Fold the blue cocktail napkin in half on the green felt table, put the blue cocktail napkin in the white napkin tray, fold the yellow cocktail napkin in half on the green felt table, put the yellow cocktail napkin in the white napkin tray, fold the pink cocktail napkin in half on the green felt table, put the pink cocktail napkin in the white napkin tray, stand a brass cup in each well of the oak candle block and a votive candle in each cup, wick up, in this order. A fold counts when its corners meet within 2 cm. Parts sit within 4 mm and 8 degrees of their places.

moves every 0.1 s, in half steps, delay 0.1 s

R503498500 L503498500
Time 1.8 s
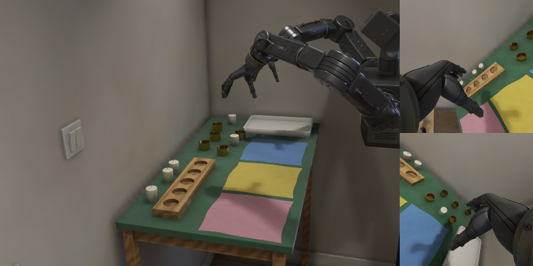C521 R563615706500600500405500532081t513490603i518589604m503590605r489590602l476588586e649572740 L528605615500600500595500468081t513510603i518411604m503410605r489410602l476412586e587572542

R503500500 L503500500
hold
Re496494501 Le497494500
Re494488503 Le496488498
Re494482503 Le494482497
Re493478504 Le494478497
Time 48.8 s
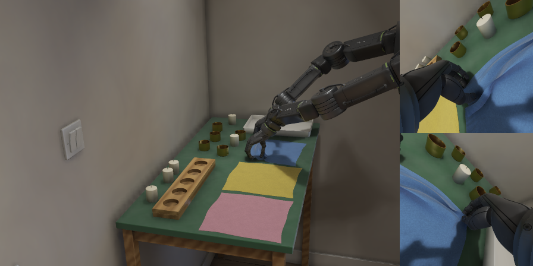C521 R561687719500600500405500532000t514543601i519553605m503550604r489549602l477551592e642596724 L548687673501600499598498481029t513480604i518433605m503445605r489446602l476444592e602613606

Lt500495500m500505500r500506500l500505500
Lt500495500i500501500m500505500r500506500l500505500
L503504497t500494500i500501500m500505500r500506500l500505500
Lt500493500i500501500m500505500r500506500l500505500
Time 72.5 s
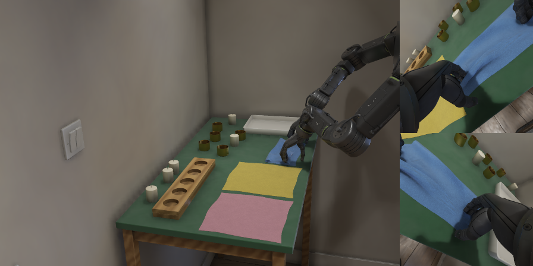C521 R599685701513599495409514539046t512510605i518569605m503569606r489569602l477571591e666603738 L585685656513599495591486462046t512490604i517432605m503431605r489431602l477429592e611633574

R512498495 L509500495
R507498496
hold
hold
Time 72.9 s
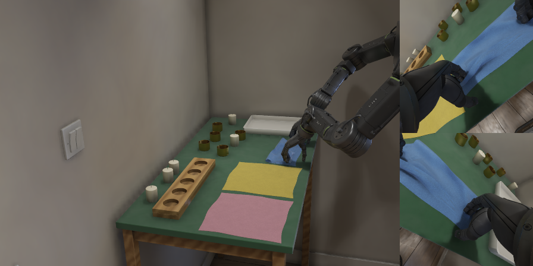C521 R601685700513599494409514539046t512510605i518569605m503569606r489569602l477571591e668603738 L586685656513599495591486462046t512490604i517432605m503431605r489431602l477429592e611633573

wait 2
R504494496 L503494497500500503500
R507490496 L504492496e492494497
R509488495 L509490495e492494497
R509486495 L509490495e493496495
R510488493 L509492495e499500496
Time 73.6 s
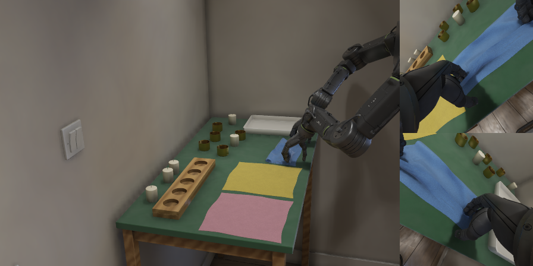C521 R602684700513599494409514539046t512510605i518569605m503569606r489569602l477571591e668603739 L586684656512599495591487462046t512490604i517432605m503431605r489431602l477429592e610633573

R512488492 L509492495
R513490493 L510492493
R516490494 L512494495
R516492494 L512496495
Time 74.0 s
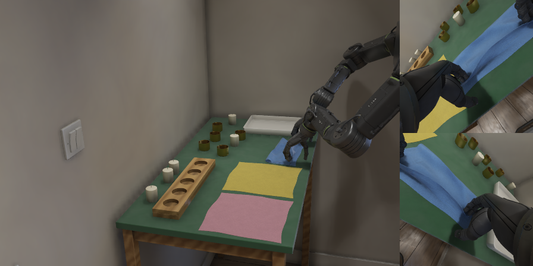C521 R603682699513599494409514539046t512510605i518569605m503569606r489569602l477571591e669602740 L588683655512599495591487462046t512490604i517432605m503431605r489431602l477429592e610633572

R517494492 L512498495
R516496491 L512498495e496496496
R516498491 L512500492e490492495
R514498492 L510500493e487488495
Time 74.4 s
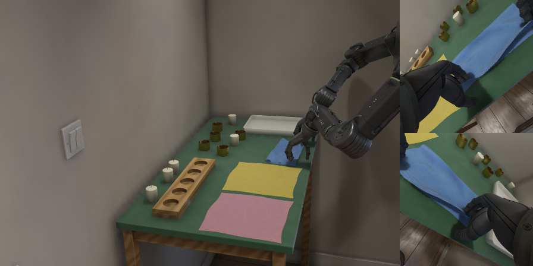C521 R606681698513599494409514538046t512510605i518569605m503569606r489569602l477571591e671602740 L589683654512599494591487462046t512490604i517432605m503431605r489431602l477429592e611633571

R514498492 L510500493e489488497
R512498495
hold
L503498497
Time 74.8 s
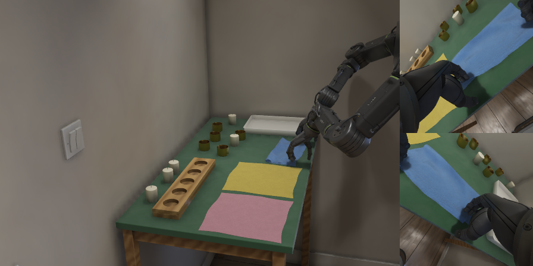C521 R608681697513599494409514538046t512510605i518569605m503569606r489569602l477571591e672602740 L591683654512599494591487462046t512490604i517432605m503431605r489431602l477429592e609631570

hold
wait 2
R502498496 L497496500
R502500493 L491494502
R502502487 L481494506501502499500
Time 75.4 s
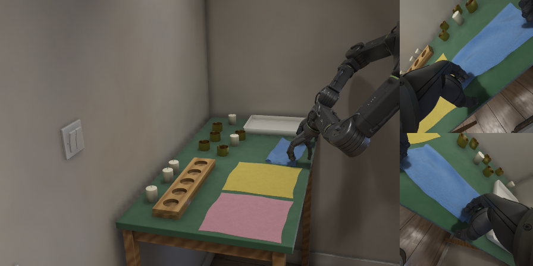C521 R608681697513599494409514539046t512510605i518569605m503569606r489569602l477571591e672602741 L591682654512599494591487462046t512490604i517432605m503431605r489431602l477429592e609631570

R502504485 L476496509
R502508485 L474500507
R501510486 L476504506500500500500
R500510489 L480508502
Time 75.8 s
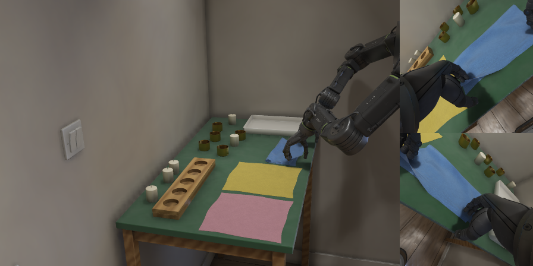C521 R608682695513599494409514538046t512510605i518569605m503569606r489569602l477571591e671603740 L587682655513599495591486461046t512490604i517432605m503431605r489431602l477429592e608630572

R500508492 L487508501
L493506498
R502502496
hold
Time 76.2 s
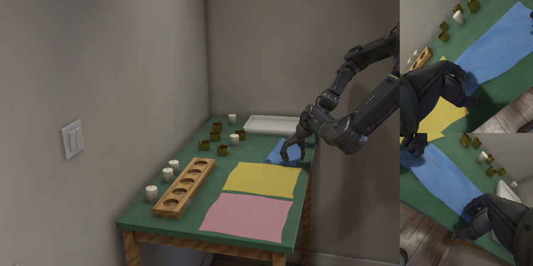C521 R608683694513599494409514539046t512510605i518569605m503569606r489569602l477571591e670604739 L584683656513599494591486461046t512490604i517432605m503431605r489431602l477429592e607630573

L501500499
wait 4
R501502499 L501500499
R501504499501500499500 L501502499
R501506499 L501504499
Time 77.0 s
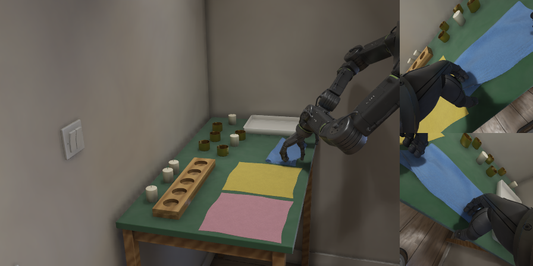C521 R608684694513599494409514539046t512510605i518569605m503569606r489569602l477571591e670604739 L584684656513599495591486461046t512490604i517432605m503431605r489431602l477429592e607630573

R503506497 L500506497
R503506497 L500506497
L502506496
R501504499 L503506497
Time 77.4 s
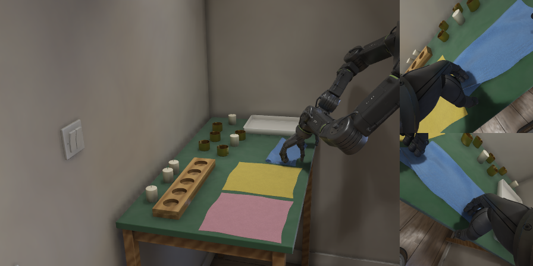C521 R608685694513599495409514539046t512510605i518569605m503569606r489569602l477571591e670605738 L584685656513599495591486461046t512490604i517432605m503431605r489431602l477429592e608630573

R501506499
L501502499
R501498499 L501498499
Rm500501500
Ri499501500
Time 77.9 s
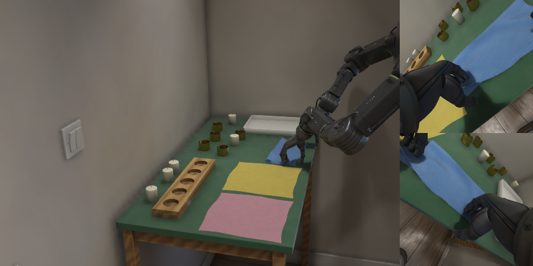C521 R608685694513599495409514539046t512510605i518568605m503568605r489569602l477571591e670605738 L584686656513599495591486461046t512490604i517432605m503431605r489431602l477429592e608630573

Lm501500501
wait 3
R501500499
L501500499
Ri501500500 L501502499
R503502497
L501500499
hold
hold
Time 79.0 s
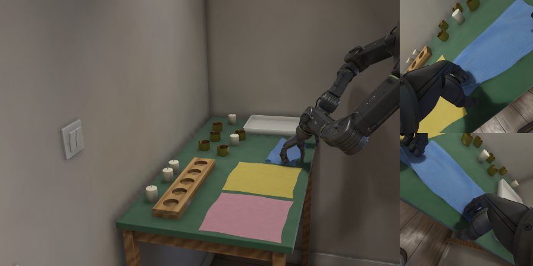C521 R608685694513599495409514539047t512510605i518569605m503569605r489569602l477571591e670605738 L584685656513599495591486461046t512490604i517432605m504431606r489431602l477429592e608630573

R501502499500500500500 Lm500500499
R501500501 L504500496
R501500504 L509500495m499500500
R501500507 L510500493
R501500510 L510500493500498500500
R502500511 L509500492
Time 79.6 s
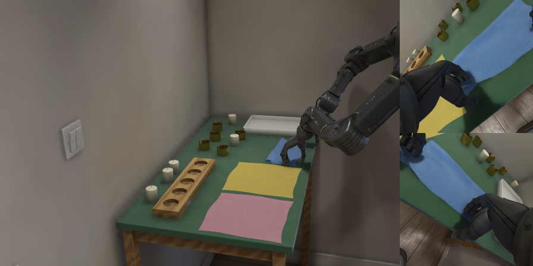C521 R608685695513599495409514539046t512510605i518569605m503569605r489569602l477571591e670605738 L585685655513599495591486461046t512490604i517432605m503431605r489431602l477429592e608631572

R502500511 L510500493
R504500510i499500500 L510500493
R502500509 L510500493
R502500509 L512500492m501500500
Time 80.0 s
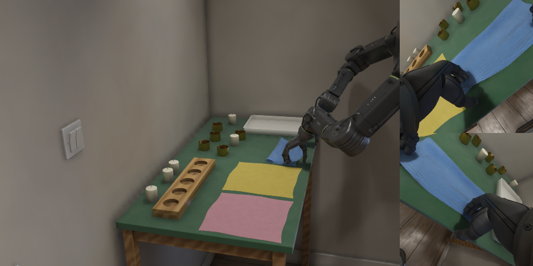C521 R608685697513599495409514539046t512510605i518568605m503569605r489569602l477571591e671605739 L586685654513599495591486462046t512490604i517432605m503431605r489431602l477429592e609631572

R502500509 L510500493
Ri499501501 L507500493
hold
hold
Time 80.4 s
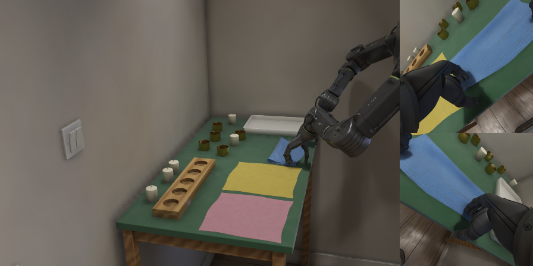C521 R609685698513599495409514539046t512510605i518568605m503569605r489569602l477571591e672604740 L588685654513599495591486462047t512490604i517432605m504431605r489431602l477429592e609631571

R500502500500500500500
Lm499501500
Ri500502499
R503502500t500501500i500500499m500499500r500499500l500498500 Lt500499500i500501500r500501500l500499500
R503494500i500499500m500498500r500495500l500495500 L500492500t500495500i500504500m500505500r500505500l500503500
R501482499t501509499i500495500m500498500r500494500l500493500 L500480500499500499500t501491499i500505500m500502500r500506500l500506500
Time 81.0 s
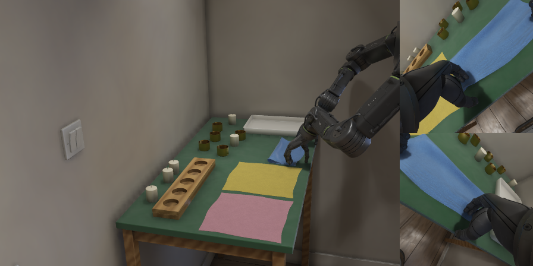C521 R608685698513599495409514538045t512510605i517567605m504569605r489568602l477570591e672604740 L588685653513599495591486462046t512490604i517432605m503431605r489431602l477429592e609631571

R491468502t500503500i500497500m500498500r500498500l500497500 L493468504t500498500i500502500m500502500r500502500l500501499
R480458508499500501500t500507500i500496500m500497500r500496500l500496500 L481458509500500500500t500495500i500503500m500502500r500503500l500503499
R465460516500500503500t501516497i500491498m500494499r500496500l500496500 L465460518501500504500t501487498i500508499m500505499r500505500l500505500
R455466522501500504500t500503500i500498500m500499500r500498500l500499500 L452466525503502506500t500497500i500502500m500501500r500503500l500504500
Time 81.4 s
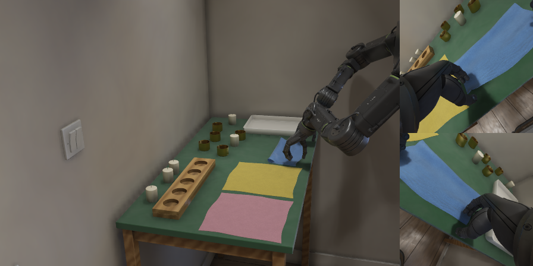C521 R606681699512599495409514539035t513517604i517563605m503566605r489563602l476564591e672602741 L586680655513599494591486462035t513483604i517437605m503435605r489436602l477434591e608630571

R446476527503500506500t500495500i500503500m500499500r500503500l500503500 L445476529503500506500t500505500i500498500r500498500l500499500
R441484530504500507500m500501501 L441482533503500506500t499509501m500499501
R441492530504500507500e471492492 L442490534504500507500
R438498530504500507500 L446498533502500509500
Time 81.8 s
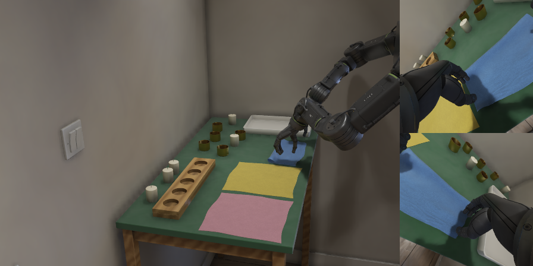C521 R598677704510599496408511539035t513516604i517563605m503564605r489564602l476566591e670600741 L577677660510599495592489462036t513484604i517437605m503436605r489436602l477435592e605628576

R442504529502500509500 L451504529504500510500
R446510527502500509500 L456510526
R455510522 L464512520504498507500e495490529
R465510516503498506500 L474512516
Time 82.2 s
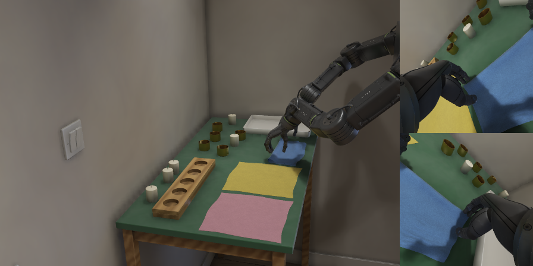C521 R588678709506600497408506539036t513515604i517564605m503564606r489565602l476566591e665600739 L568678665506600497592493461037t513485604i517436605m503436605r489436602l477434592e604626582

R478508509 L484508509503498506500
hold
R497500500
R500498497501500501500
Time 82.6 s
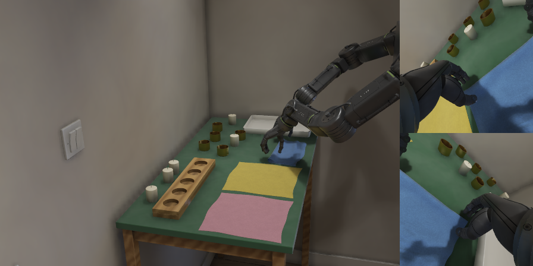C521 R584680711504600498408504538036t513515604i517564605m503564606r489565602l476566591e663601737 L565679667504600498592496462037t513486604i517436605m503436605r489436602l477434592e604625585

L500500497
hold
hold
hold
R501498499
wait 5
R502502496 L502502496
R500506494 L502506496
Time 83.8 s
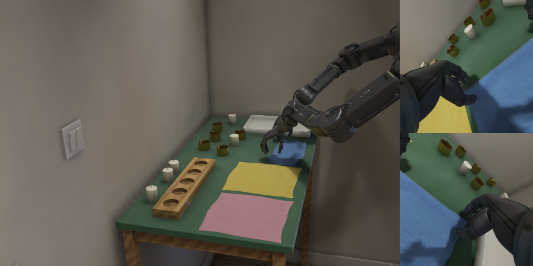C521 R584680711503600498408504538036t513515604i517564605m503564606r489565602l476566591e663601737 L565679667503600498593496462037t513486604i517436605m503436606r489436602l477434592e604625585

R498512491 L500512494
R496516490 L499516493503500500500
R496518490 L499518493
R498518491 L499518490
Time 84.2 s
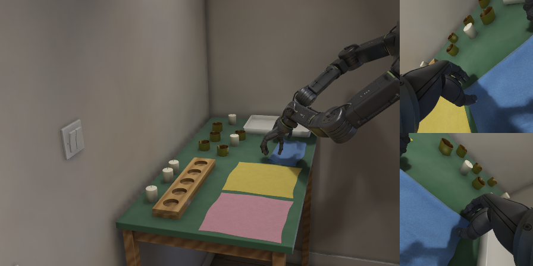C521 R583681710504600498408504538036t513515604i517564605m503564606r489565602l476566591e662603736 L565681667503600498592496462037t513486604i517436605m503436605r489436602l477434592e604625585

R496514493 L500516492
R497510494501500501500 L502512493
R499506496
hold
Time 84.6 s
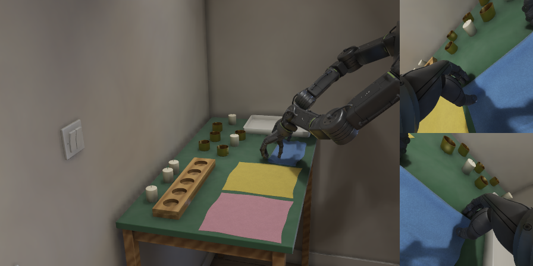C521 R582684709503600498408504538036t513515604i517564605m503564606r489565602l476566591e661604735 L565684666503600499592497462037t513486604i517436605m503436605r489436602l477434592e605626584

hold
hold
L501500499
R502500496 L501502499
R502502496 L501504499
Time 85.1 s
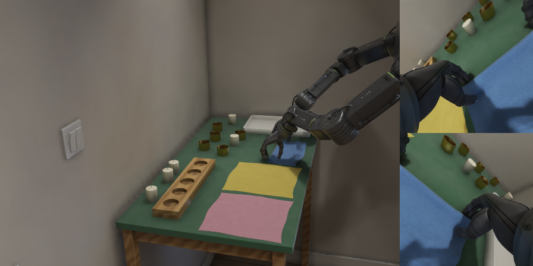C521 R582685709503600499408503538036t513515604i517564605m503564606r489565602l476566591e661605735 L565685666503600499593497462037t513486604i517436605m503436605r489436602l477434592e605626584

R502504496 L500504497
R501504499 L500504497
R503504497 L500506497
R503504497 L500506497
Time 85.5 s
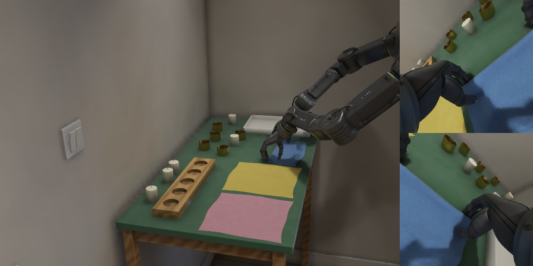C521 R582686709503600499408503538036t513515604i517564605m503564606r489565602l476566591e661605734 L565685666503600499593497462037t513486604i517436605m503436605r489436602l477434592e605627585

R502506496 L501506499
L501504499
hold
hold
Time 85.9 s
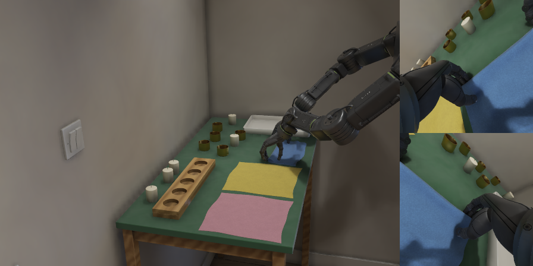C521 R582686709503600499408503538036t513515604i517564605m503564605r489565602l476566591e661606734 L564686666503600499593497462037t513486604i517436605m503436605r489436602l477434592e606627585

hold
R501504499
Rm500501500 L502504496
R503502497 Lm500499500
hold
R501502499500500497500 L501502499
Li500500501
hold
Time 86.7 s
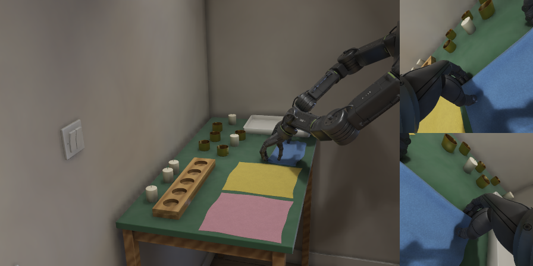C521 R582687709503600499408503538037t513515604i517564605m503564605r489565602l476566591e661606734 L564687666503600499592497462037t513486604i517436605m503436605r489436602l477434592e606627585

Lm501499501
Ri501500501
Li501499500m500501500
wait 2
R502504496501500501500 L502504496500500500500
R503504497503500506500 L503502497501500504500
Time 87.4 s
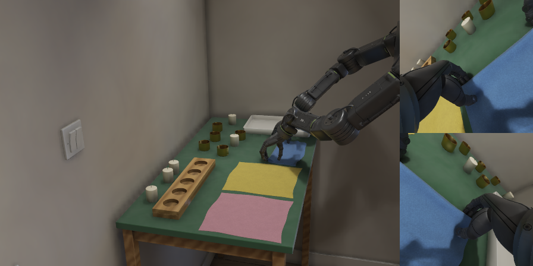C521 R582686709503600499408503538036t513515604i518564606m503565605r489565602l476566591e661606734 L564687666503600499593497462037t513486604i518437605m504436605r489436602l477434592e606627585

R504502496503500506500i500501500 L503502497501500507500i500498500
R503502497 L503502497
R502502496501500501500
Ri500501500 L502504496i500501500
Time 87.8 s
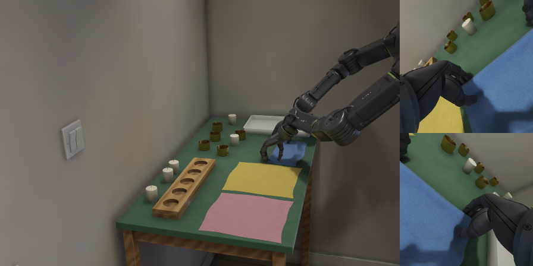C521 R582687709500600500408500538036t513515604i518564606m503565605r489565602l476566591e662607734 L565687666500600500593500462038t512486604i518435605m503436605r489436602l477434592e606627585

Rt500499501 Li500501500
Rt500499501
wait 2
R504504499t500505500i500494500m500495500r500495500l500494500 L503504497t500495500i500505500m500505500r500506500l500506500
R507504496 L506504495
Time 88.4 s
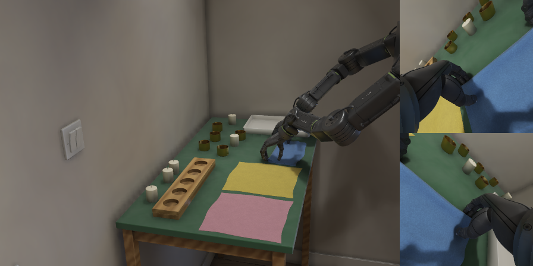C521 R582686709500600500408500538037t512515605i518564606m503565605r489565602l476566591e662607734 L565687666500600500593500462037t513486604i518436605m503436605r489436602l477434592e606627584

R512502495t500505500i500494500m500495500r500494500l501494500 L510504493i500505500m500505500r500506500l500505500
R512504495t500505500i500494500m500495500r500494500l501494500 L510504493t500495500i500505500m500505500r500506500l500505500
R512504495t501505500i500494500m500495500r500494500l500495500 L510504493t500496500i500505500m500505500r500506500l500505500
R512502495t501504500i500494500m500495500r500494500l500495500 L510504493t500496500i500505500m500505500r500506500l500505500
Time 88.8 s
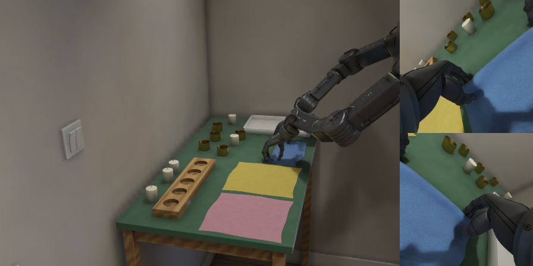C521 R583686708500600500408500538025t512520605i518557606m503559605r489558602l477558591e662607734 L566687665500600500593500462027t513481604i518442605m503442605r489443602l477441592e606628584

R512504495t501504500i500493500m500495500r500494500l500496500 L510504493t500496500i500506500m500505500r500506500l500505500
R512502495t500504500i500493500m500495500r500494500l500495500 L510502493i500506500m500506500r500506500l500505500
R512504495t500504500i500493499m500495500r500494500l500496500 L512504495t500497500i500507499m500506499r500506500l500505500
R512504495t500505500i500496499m500495500r500494500l500496500 L513504493t500496500i500503499m500506500r500506500l500505500
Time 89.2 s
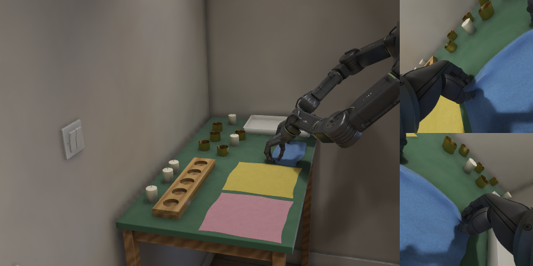C521 R584686708500600500408500538015t512525605i518554607m503552605r489550603l477552591e663607735 L567686665499600500593500462018t513477604i518445606m503448606r489450603l477447592e607628583

R512504495t500505500m500495500r500494500l500495500 Lt500496500m500506500r500506500l500505500
Rt500505500m500494500r500494499 L509502495t500496500m500505500r500506499l500505500
R509504495t500505500m500494500r500494499l500495500 Lt500496500m500507499r500506499l500505500
Rt500505500r501495500l500495500 L506504495t499495500m500508499l501505500
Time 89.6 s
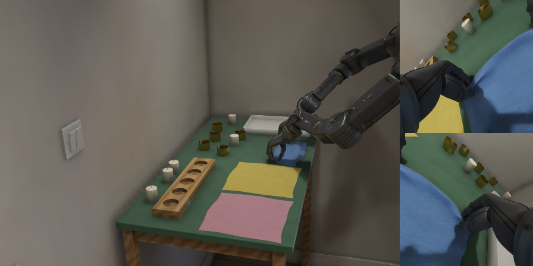C521 R586686708499600501408499538007t512531605i518553607m503547606r489543602l476547592e664607735 L568686664499600500593501462011t513473604i518447605m503452607r489458603l476454592e607629582

Rt500505500m500499499l500495500 Lt499495500m500508499l501505500
Rt500505500l501496500 Lt499495500m501508499
R506504497t500506500 Lt500494500m501507498
Rt501507497i499494498m501495498r500502500l501501500 L504506496t500493500m501505498
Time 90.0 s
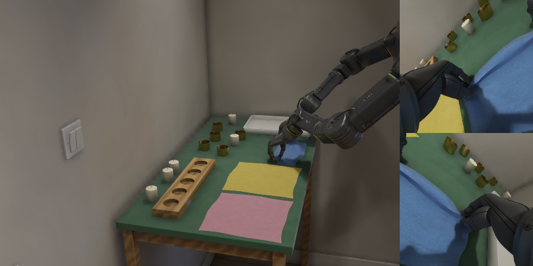C521 R586686707500600501408499538000t513536605i518550606m503547606r490538603l476541592e664607735 L568686664499600500593501462006t513470605i518447605m503455608r489462602l477459592e607629582

Rt502518491i499488495m501491497 L504506496t500491499
Rt504529484i499481492m501487495r500500499l499500500 Lt500489496i500505499m501508496r500499500l500499500
Rt504532482i499481492m501487494l500499500 Lt501478490i499511496m501513494
L503506497t502469482i499517493m501516492
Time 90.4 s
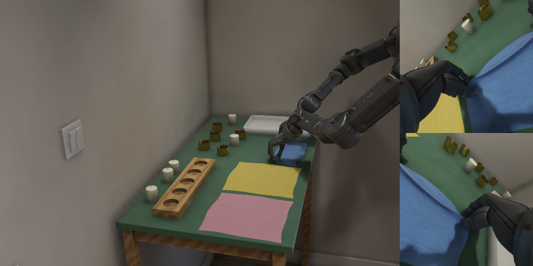C521 R586686707500600501408499538000t512538604i516548605m503547606r490540602l477542592e664607735 L568686664499600500593501462002t514466606i518448605m503455608r489462602l477460592e607629582

Lt503468481i499517493m502516492
Rm499487494
Lt502470482l500501500
hold
hold
